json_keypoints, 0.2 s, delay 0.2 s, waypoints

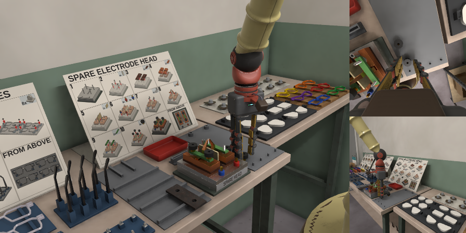R 607 -28 859, -1 0 -100, 9 -100 0, 34. Base. Camera -192 401 1342, 89 -25 -38, -29 -96 -5
{"arm": {"points": [607.6, -28.1, 978.5, 604.3, -1.2, 858.6, 609.2, -54.9, 858.5]}, "base": [0.0, 0.0, 0.000]}

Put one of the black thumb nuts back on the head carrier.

{"arm": {"points": [607.6, -27.5, 976.6, 606.3, -10.1, 856.6, 608.9, -45.0, 856.6]}, "base": [0.7, -0.6, 0.000]}
